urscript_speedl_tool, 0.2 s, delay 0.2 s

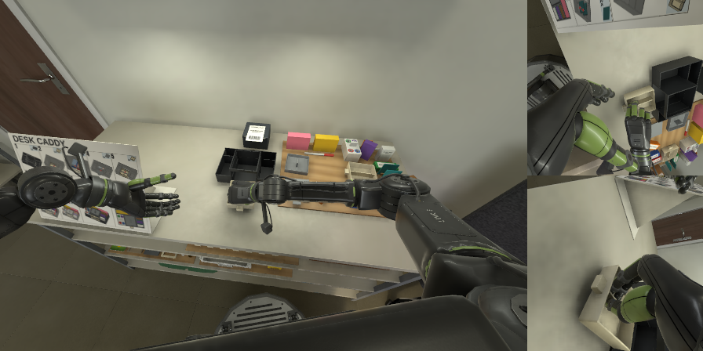R -83 587 377, -5 86 50, -100 -5 0, 0, tips 15 40 124, 23 53 125, 6 53 125, -10 43 56, -22 42 51. L -244 412 297, 88 24 41, 29 -95 -7, 96, tips 15 12 123, 21 -106 124, 4 -106 125, -13 -107 122, -28 -104 102. Base. Head -8 50. Camera 617, 0 77 64, 100 0 0

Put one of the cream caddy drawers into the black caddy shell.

speedl(in_tool([-0.008, -0.004, 0.020, 0.00, 0.00, 0.00]), a=5) # right
rq_move(255) # right
set_thumb([0.000, 0.000, 0.000]) # right
set_index([0.000, 0.000, 0.000]) # right
set_middle([0.000, 0.000, 0.000]) # right
set_ring([0.000, 0.000, 0.000]) # right
set_little([0.000, 0.000, 0.000]) # right
speedl(in_tool([0.000, 0.000, 0.000, 0.00, 0.00, 0.00]), a=5) # left
rq_move(0) # left
set_thumb([0.000, 0.000, 0.000]) # left
set_index([0.000, 0.000, 0.000]) # left
set_middle([0.000, 0.000, 0.000]) # left
set_ring([0.000, 0.000, 0.000]) # left
set_little([0.000, 0.000, 0.000]) # left
set_base([0.000, 0.000, 0.00])
set_head([0.00, 0.00])
